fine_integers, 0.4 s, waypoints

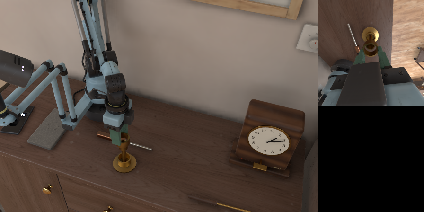R 181 -220 143, 0 0 -100, 0 -100 0, 40. Camera 515 -838 946, -23 68 -70, 94 34 2
18145,-21963,14271,31404,-6,12,3978

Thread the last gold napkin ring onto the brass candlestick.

18175,-22103,10126,31405,-10,6,2979
